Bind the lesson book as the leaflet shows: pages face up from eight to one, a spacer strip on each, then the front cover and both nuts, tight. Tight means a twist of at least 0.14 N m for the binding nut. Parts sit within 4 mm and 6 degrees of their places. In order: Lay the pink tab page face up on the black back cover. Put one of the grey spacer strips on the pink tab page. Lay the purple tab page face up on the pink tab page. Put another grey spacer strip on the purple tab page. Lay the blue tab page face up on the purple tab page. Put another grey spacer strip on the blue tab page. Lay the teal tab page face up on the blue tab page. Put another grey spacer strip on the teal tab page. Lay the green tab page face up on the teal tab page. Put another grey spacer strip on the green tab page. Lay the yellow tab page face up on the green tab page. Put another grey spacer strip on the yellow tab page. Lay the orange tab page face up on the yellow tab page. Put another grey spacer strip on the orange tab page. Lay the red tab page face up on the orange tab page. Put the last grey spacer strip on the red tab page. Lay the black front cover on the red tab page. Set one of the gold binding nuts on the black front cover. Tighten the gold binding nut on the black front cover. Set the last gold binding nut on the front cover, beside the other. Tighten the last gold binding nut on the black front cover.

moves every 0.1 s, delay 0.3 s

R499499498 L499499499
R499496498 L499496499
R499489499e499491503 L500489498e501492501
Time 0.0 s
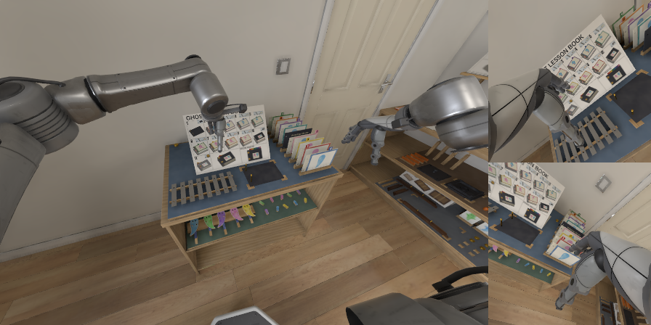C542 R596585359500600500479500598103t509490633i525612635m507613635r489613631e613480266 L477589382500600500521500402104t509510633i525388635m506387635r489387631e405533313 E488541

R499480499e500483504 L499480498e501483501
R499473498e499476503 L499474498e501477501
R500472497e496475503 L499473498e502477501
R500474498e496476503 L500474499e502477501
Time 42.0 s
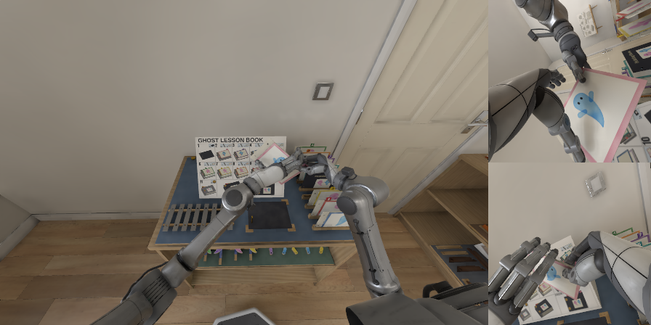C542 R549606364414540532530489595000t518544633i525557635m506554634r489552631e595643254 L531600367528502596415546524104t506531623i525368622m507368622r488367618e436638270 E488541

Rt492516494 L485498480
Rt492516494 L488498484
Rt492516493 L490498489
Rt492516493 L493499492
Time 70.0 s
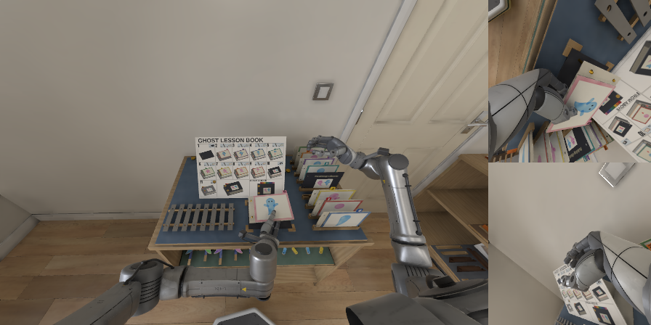C542 R565592373401499486487485598026t515529634i525571636m507572636r489572631e611630274 L530654341541495591503400493000t517459634i525442635m507444635r488447630e430635276 E488541

Lt495472487
L499499499t495472487
Lt495472487
Lt495472487
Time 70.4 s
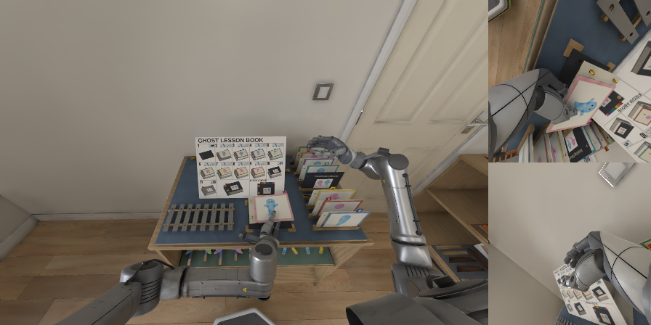C542 R565592373401499486487485598026t515529634i525571636m507572636r489572631e611630274 L530655341541495591503400493000t517459634i525442635m507444635r488447630e431635275 E488541

L499499499499500499500t495472487
L499499499498500498500t495472487
L499500499498500496500t495472487
L499500499498500496500t495472487
L498500499497500496500t495472487
L499500499497500496500t495472487
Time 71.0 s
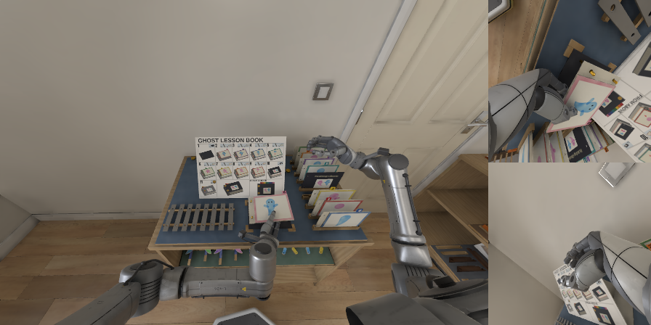C542 R565592373401499486487485598026t515529634i525571636m507572636r489572631e611630274 L530655341541496591501400495000t517459634i525442635m507444635r488447630e430635275 E488541

L499500500498500496500t495472487
L499500500498500496500t495472487
L499499499498500497500t495472487
L499499499499500498500t495472487
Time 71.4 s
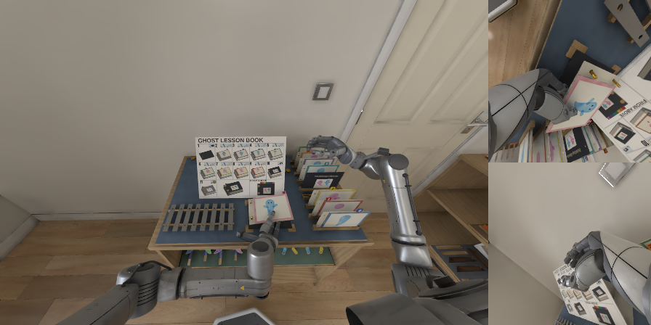C542 R565592373401499486487485598026t515529634i525571636m507572636r489572631e611630274 L530655341540497592495400499000t517459634i525442635m507444635r488447630e429635274 E488541

Lt495472487
Lt495472487
Lt495472487
Lt495472487
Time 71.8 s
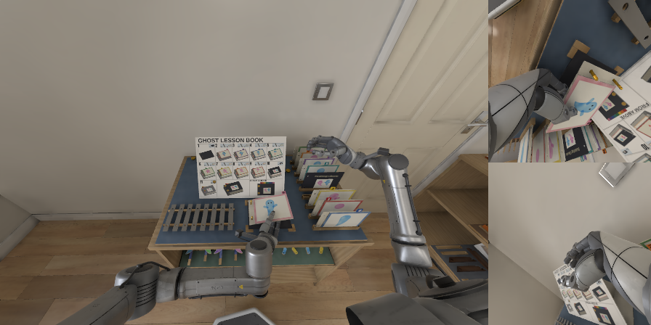C542 R565592373401499486487485598026t515529634i525571636m507572636r489572631e611630274 L529656341540498592491400501000t517459634i525442635m507444635r488447630e428635274 E488541

Lt496484494i499509496m499504498r500502499
Lt500499500i500501500m500501500r500501500
Lt500501500i500499500m500499500r500499500
hold
Li500499500m500499500r500498500
Lt500500499i500499500m500499500r500498500
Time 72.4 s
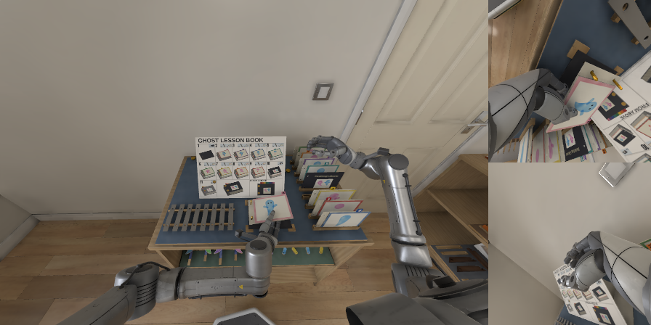C542 R565592373401499486487485598026t515529634i525571636m507572636r489572631e611630274 L529656341540498592492400501002t517461634i525441636m507444635r488447630e428635274 E488541

Lt499504499i499496499m500495499r500495500
Lt499506500i499494500m500490500r500491500
Lt499504501i500494500m500491500r500491501
Lt500500501i500497500m500491501r500493501
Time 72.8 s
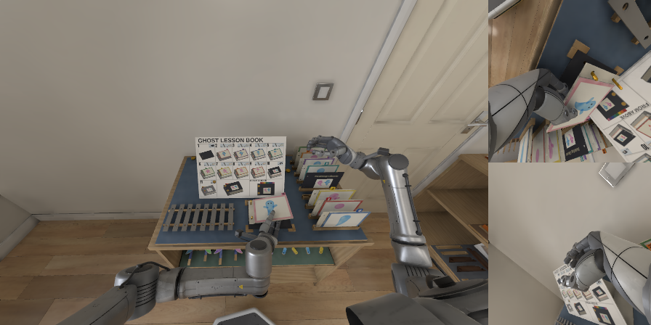C542 R565592373401499486487485598026t515529634i525571636m507572636r489572631e611630274 L529656341540498592492400501005t517461634i525439636m507442635r488445630e428635274 E488541

Li501500500m500491501
Li500501500m499491502
Lm499490502
Lm499490503
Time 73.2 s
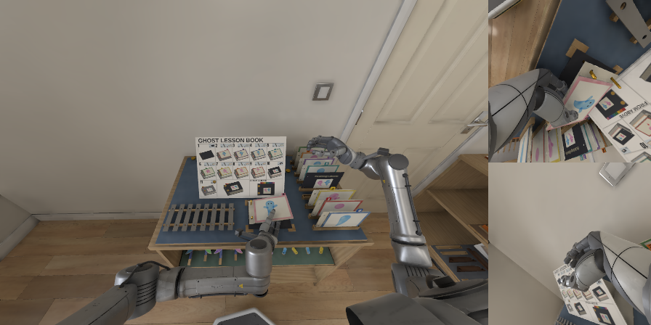C542 R565593374401499486487485598026t515529634i525571636m507572636r489572631e612630274 L529655342540498592492400501014t516466634i525433635m507438634r488434631e428635274 E488541

Lm500489503
L500503496
L500503494m500489502
L499504491
L498504487m500489502
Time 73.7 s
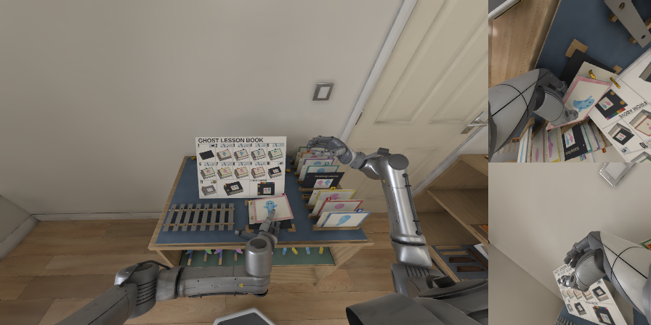C542 R565593374401499486487485598026t515529634i525571636m507572636r489572631e612630274 L529655342540498592492400501013t516465634i525434635m506436635r488434631e428635275 E488541

L497504485
L497502487
L498503486i500502500
L498504486
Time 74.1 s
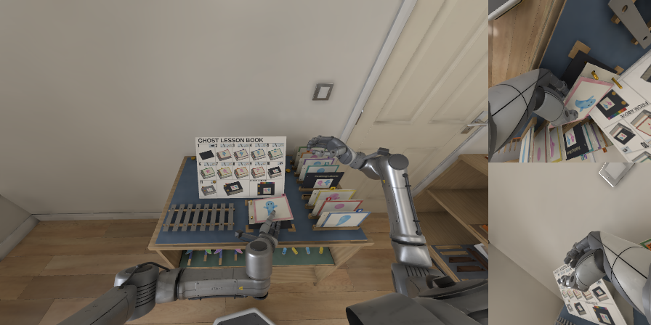C542 R565593373401499486487485598026t515529634i525571636m507572636r489572631e611630274 L529655339540498591492400502015t516465634i525434635m506433636r488434631e428636273 E488541

L498504485m500493501
L497504484
L497503484
L497503484m500492502
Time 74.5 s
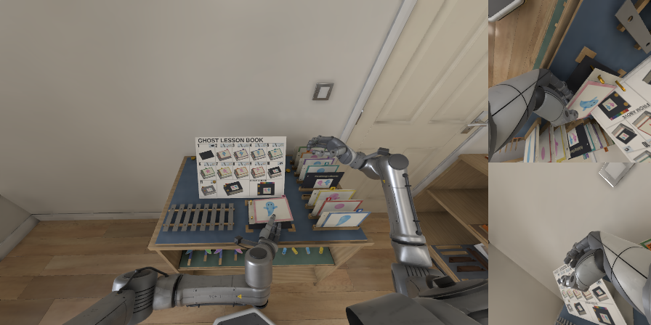C542 R565593373401499486487485598026t515529634i525571636m507572636r489572631e611629274 L529655335540497592491400501015t516465634i525434636m506433636r488434631e427637271 E488541

L498504485500500499500
L498504486
L498504489
hold
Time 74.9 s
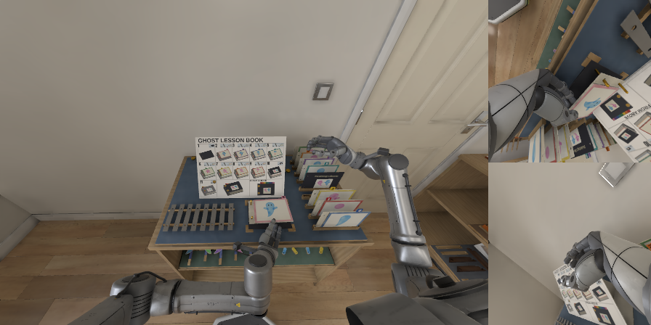C542 R565593373401499486487485598026t515529634i525571636m507572636r489572631e611630274 L528655331540497592491400501014t516465634i525434636m506434635r488434631e427638268 E488541

L499504495i500499500
Lm501492501
hold
L498501495
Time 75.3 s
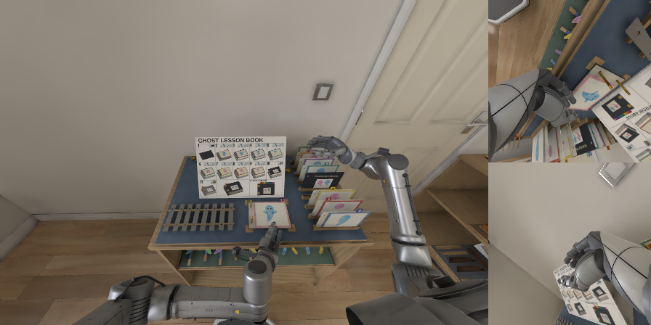C542 R565593373401499486487485598026t515529634i525571636m507572636r489572631e611630274 L528655328540497592490400500014t516465634i525435635m506435636r488434631e426639267 E488541

L496497495m500491501
L494490496
L493482498
L493476500m500504500
L493475499m500507499
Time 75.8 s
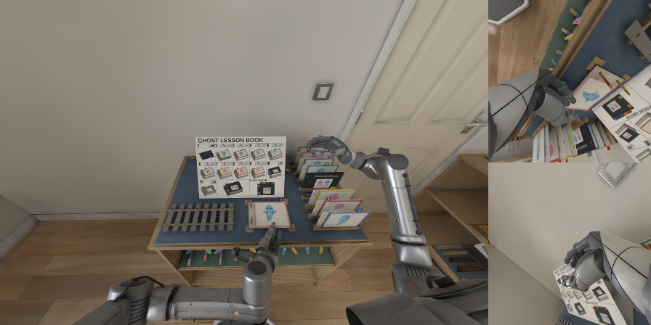C542 R565592374401499486487485598026t515529634i525571636m507572636r489572631e611629274 L527655327540497592490400501017t516465634i525434636m507428636r488434631e426639266 E488541

L494476499
L494479499m500504499
L495483499
L496488499
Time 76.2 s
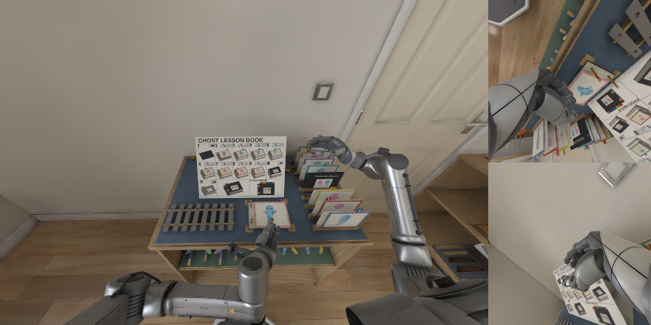C542 R565592373401499486487485598026t515529634i525571636m507572636r489572631e611629274 L525646327540497591491400501015t516465634i525434636m507432636r488434631e424638269 E488541

L497492499
hold
hold
hold
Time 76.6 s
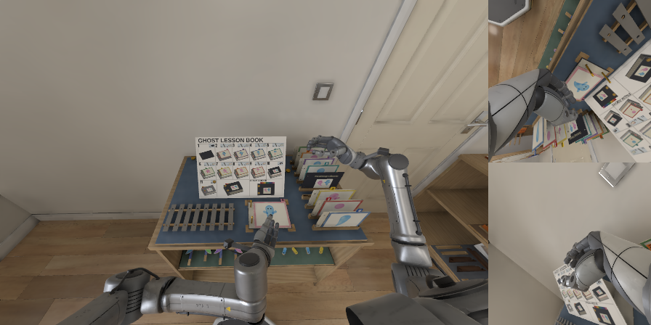C542 R565592373401499486487485598026t515529634i525571636m507572636r489572631e611629274 L523640327540497592491400501014t516465634i525434636m507434635r488434631e423636271 E488541

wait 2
Lt499504501i501494502m500498501r500501500
Lt497517502i501480503m500487502r500509494
Lt495532501i501465501m500475503r500522475
Lt495534499i500464498m500463501r500521457
Lt496528496i500476496m500472499r501512454
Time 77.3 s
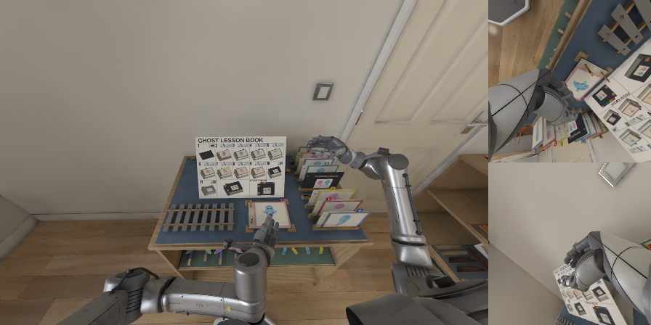C542 R565592373401499486487485598026t515529634i525571636m507572636r489572631e611629274 L523639327540497592491400501016t516466635i525433636m507434635r488434631e423636271 E488541

Li500489497m500479497r501500469
Lt499507498
Lm500495499r500499495
Rt500501500i500498500m500498500 Lt500497501i500503501m500501500
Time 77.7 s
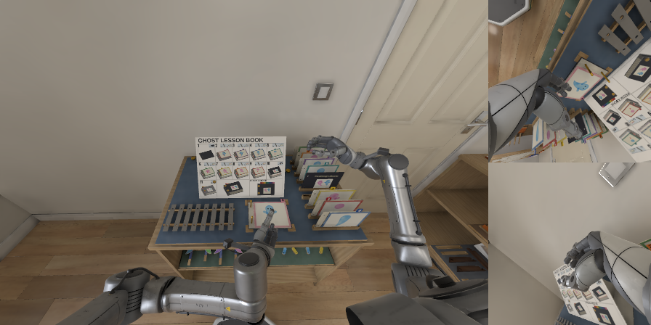C542 R565592373401499486487485598026t515529634i525571636m507572636r489572631e611629274 L523639327540497592490400501093t510503635i526392636m507397638r489459586e423636271 E488541

R501499500500500499500i500499500m500499500r500497500 L498498500498499500500t500496501m500501500
R503500501500501497500t501507499i499496499m500498499 L497498500496498499500t500491502i499505501m500503500r500500499
R505500502501501495500t500501500i500498500m500498500r500500501 L495497501494496497500t500497500i500503500m500502500r500499500
R507500502501501493500t500501500i500499500m500499500r500499500 L494496502492495496500t501497500i500504500m500504500r500500501
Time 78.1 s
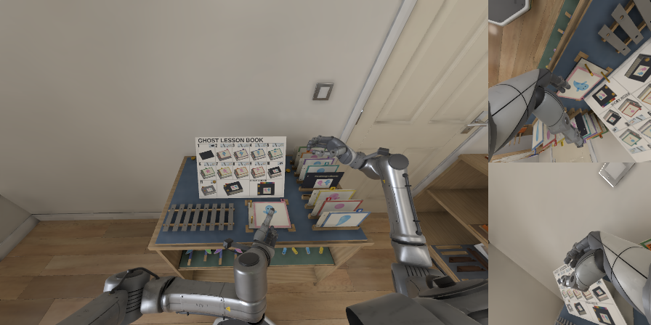C542 R565592373401499486487485598025t515530634i525571636m507571636r489572631e611630274 L523639327540497592490400501104t509509633i526389635m507388636r489457571e423636271 E488541

R509501503500501491500t500508498i500496499m500497499 L492495503489494495500t500499499i500503500m500504500r500500501
R511502504500501489500t500500501i500499500m500499500 L490495504487493494500t500497500i500504500m500505500
R512502505500501488500t500502500i500498500m500499500 L490495505487492493500t501497500i500503500m500504500e508504495
R513502505500502487500t499496501i500502501 L490495505486491493500t501496500i500504500m500505500
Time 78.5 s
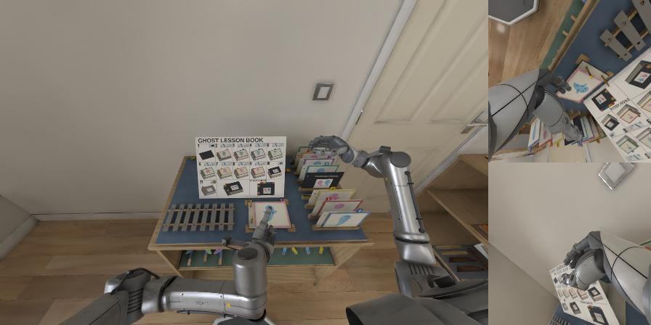C542 R567593375401504487487485598019t516533634i525568635m507569635r489570631e614627275 L521639328536502593488401507095t510503634i526394636m507390636r489456571e424637270 E488541

R513502505500502487500t500498500 L489495505486490494500i500503500m500507500
R513502506500502487500 L490495504486490494500t501496500i500504500
R512502506500502488500 L490496504487490494500t501496500i500506500m500505500
R512502505500502488500 L490496504487490494500t501495500i500504500m500506500e508499504
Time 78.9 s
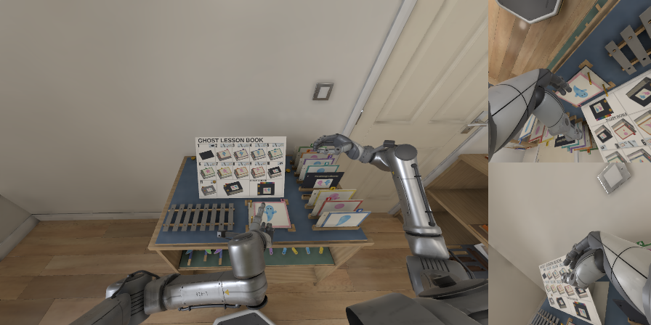C542 R572595377403521489486488598015t516535634i525566635m507568635r489569631e620621276 L517638330527518595476406525085t510499634i526399636m507397636r489457572e426638269 E488541

R512502505501501487500 L490496505487489494500t501493500i500505500e503494512
R513502505501501487500 L490496505487489494500t501495500i500504500m500505500e499491516
R513502505500502488500 L490497505487489494500t501494500i500507500m500505500e497490517
R512503505500502488500 L490497505488489494500i500504500m500506500e496490516
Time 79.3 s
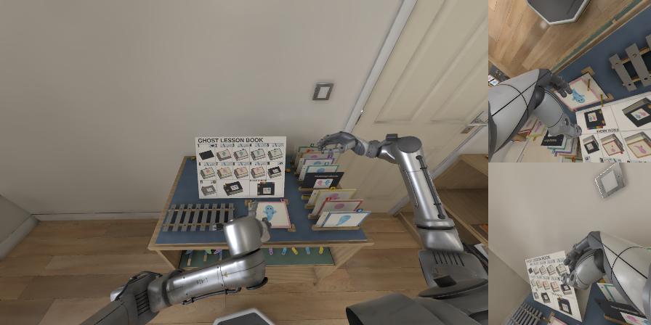C542 R578598380408537491487491599018t516533634i525568636m507568635r489569631e625615278 L512637332516535592464415538073t511494634i525405636m507405636r489457572e430639269 E488541

R511502505500502487500 L490497505488488494500t501493500i500506500m500505500e495489516
R511502505500502487500 L490497506488488494500t501495500i500505500m500506500e494489515
R512501505500502487500 L490498506488488494500t501494500i500508500m500506500e493489515
R512502505500501488500 L491498505488488493500m500506500e491489514
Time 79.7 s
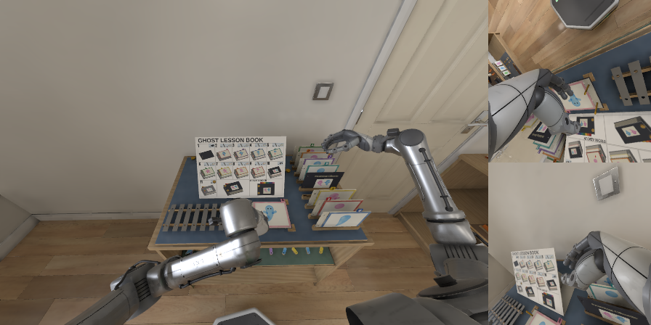C542 R584600383415553493487492599018t516533634i525568636m507568635r489569631e629609280 L508637334506550586450426546059t512487634i525412636m507412636r489457572e429635275 E488541

R512503505501501488500 L490498505488488493500t501494500i500506500m500506500e490488513
R511503505501502487500 L490499506488488494500i500506500m500506500e490488512
R511502505500502487500 L490499506488488494500i500505500m500506500e489488512
R511502505500502487500 L490499506488488494500t501497500e488488511
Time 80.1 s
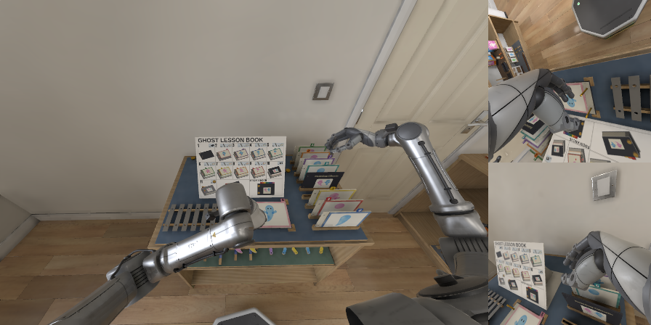C542 R589601385425566495489494599018t516533634i525568636m507568635r489569631e633603282 L504637336497562578438438548046t513481634i525419636m507418636r489457572e426630280 E488541

R511502506500502488500 L490499505489488494500t501496500e487488510
R511503506500502488500 L490500506489488494500t500498499i500502499m500501499e487488509
R511503505500501488500 L490500505489488494500t500493499i500505499m500504499r500500498
R511503505501501487500 L489500506488488493500t500499500i500499500m500499500r500500499
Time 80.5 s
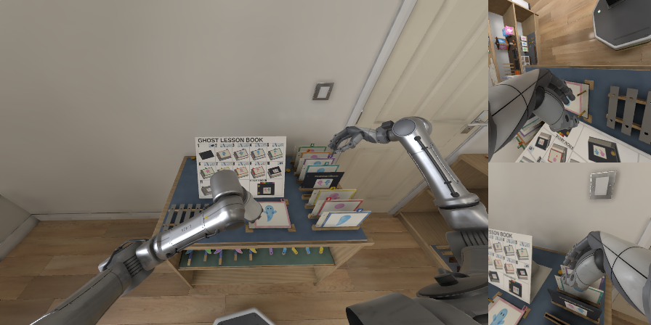C542 R595604388439579497490496599018t516533634i525568636m507568635r489569631e635598283 L500638338490577563423454544033t514475634i525426636m507426636r489457572e421626285 E488541

R511503506501502487500 L490501505488488493500t500500501i500498501
R510503507501502487500 L490501506489488494500r500500501
R508505509500502488500 L490501506489488494500
R507506511500502488500 L489502506489488494500
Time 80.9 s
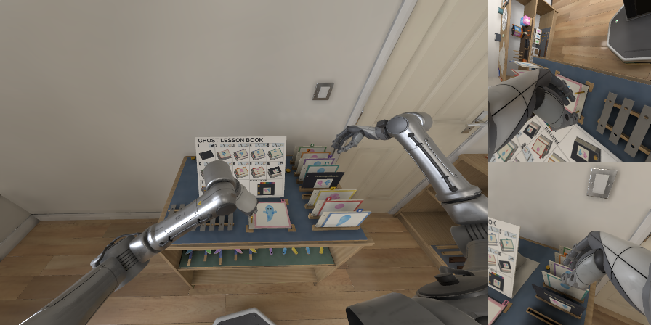C542 R600606391451587497491498600018t516533634i525568636m507568635r489569631e636593285 L496638340488586550414466538025t515470633i525430635m507429635r489457571e418623286 E488541

R505508515500502487500 L489502506489487494500i500500499
R502509518500501487500 L489502505489487494500
R500511520500501487500 L490502505488488494500
R500511520501502487500 L489502506488488494500
